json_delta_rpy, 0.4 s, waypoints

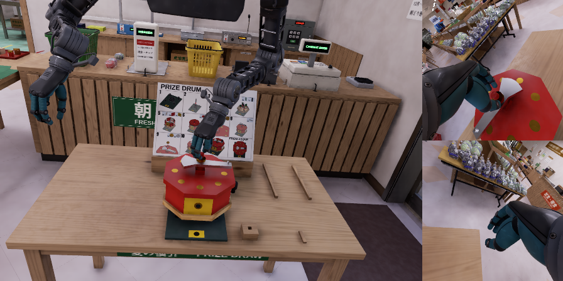R 387 -342 1142, 0 0 -100, 92 -38 0, 22, tips 15 29 124, 24 66 126, 7 65 125, -10 41 66. L 293 84 1032, -1 -2 -100, -92 39 0, 32, tips 14 -23 125, 24 -69 126, 6 -70 125, -10 -40 64. Base. Camera 1110 122 1516, -88 -1 -47, -7 99 10

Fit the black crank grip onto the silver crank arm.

{"right": {"position": {"x": 0.0, "y": 0.0, "z": 0.1}, "rotation": {"roll": 0.2, "pitch": 0.0, "yaw": -0.4}, "thumb": {"thumb_x": 0.0, "thumb_y": 0.1, "thumb_z": 0.0}, "index": {"index_x": 0.0, "index_y": 0.1, "index_z": 0.0}, "middle": {"middle_x": 0.0, "middle_y": 0.1, "middle_z": 0.0}, "ring": {"ring_x": 0.0, "ring_y": -0.8, "ring_z": -0.4}}, "left": {"position": {"x": -0.1, "y": 0.1, "z": 8.8}, "grip": 0.41, "thumb": {"thumb_x": 0.1, "thumb_y": 3.7, "thumb_z": 0.0}, "index": {"index_x": 0.0, "index_y": -5.0, "index_z": 0.0}, "middle": {"middle_x": 0.0, "middle_y": -4.0, "middle_z": -0.1}, "ring": {"ring_x": 0.0, "ring_y": -0.1, "ring_z": 2.4}}}
